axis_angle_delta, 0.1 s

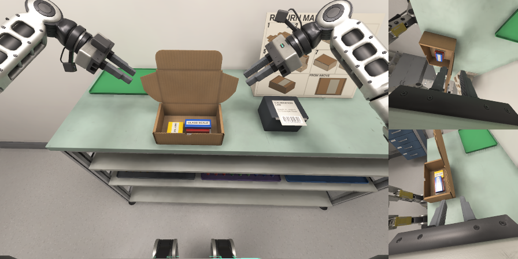R 533 -169 172, 2 71 -71, 100 -3 0, 32. L 541 198 173, -2 -71 -70, 100 -2 0, 32. Base. Head 0 52. Camera 116 0 444, 62 0 -78, 0 -100 0

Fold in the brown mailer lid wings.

right position: 0.1 0.4 -0.4
left position: 0.0 -0.4 -0.4; rotation: 0.51 0.57 0.65 0.1
base: 0.0 0.0 0.0
head: 0.1 0.0
